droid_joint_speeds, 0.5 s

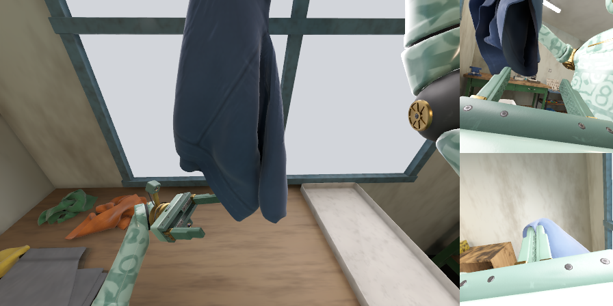R joints 114 8 -21 49 151 -88 -3, 469 -38 1623, -17 96 21, 99 17 1, 3. L joints 23 4 -7 94 159 -111 -31, 400 49 1088, -28 -86 42, -95 31 0, 82. Torso joints 340. Base. Head 0 32. Camera 155 0 1398, 85 0 -53, 0 -100 0

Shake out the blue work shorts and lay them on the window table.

[0.00, 0.00, 0.00, 0.00, 0.00, 0.00, 0.00, 1.00, 0.03, -0.15, -0.07, -0.02, -0.19, 0.09, -0.05, 0.16, 0.000, 0.000, 0.000, 0.000, 0.00, 0.00]
